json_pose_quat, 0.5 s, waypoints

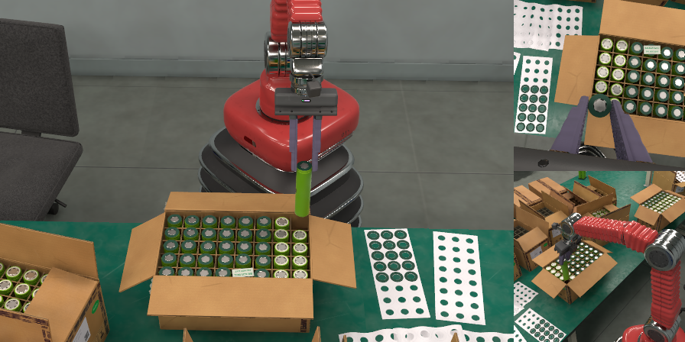R 434 -365 1093, 24 -22 -95, -71 -70 -1, 33. Camera 1267 -1289 2176, -54 51 -66, 69 73 0
{"arm": {"position": [0.434, -0.365, 1.093], "rotation": [0.058, 0.910, -0.381, 0.154], "gripper": 0.033}}

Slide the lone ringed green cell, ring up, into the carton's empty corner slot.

{"arm": {"position": [0.429, -0.369, 1.008], "gripper": 0.015}}
